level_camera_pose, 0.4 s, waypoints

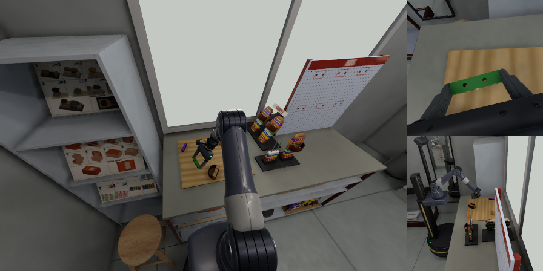R -41 736 534, -55 79 -29, -47 -1 88, 85. Base. Head -12 43. Camera 843, 0 68 73, 100 0 0
R490684384445579471453499588085 B500500500 E500500

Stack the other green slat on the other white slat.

R523669388439579499497499600074
